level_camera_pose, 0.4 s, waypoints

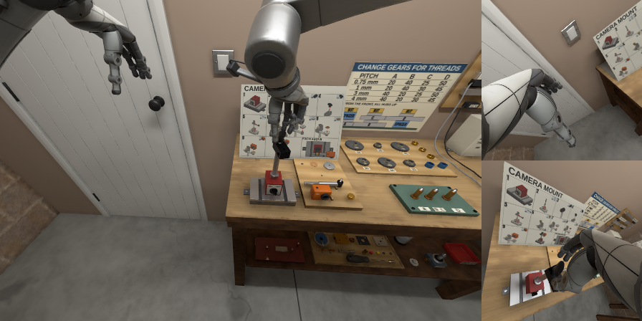R 107 247 410, 0 100 -1, 65 0 76, 48, tips 13 19 134, 26 83 135, 7 83 135, -11 43 71. L -261 131 460, 0 100 0, -5 0 -100, 104, tips 9 10 133, 25 -112 135, 7 -113 135, -11 -113 131. Base. Camera 485, 0 64 77, 100 0 0
R527562353500600499565500576048t500500500i500500500m500500500r500500500 L435533365500600500495500400104t500500500i500500500m500500500r500500500 B500500500

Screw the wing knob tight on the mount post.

R527562352500600500476500597038t501506500i500494500m500495500 B500501500
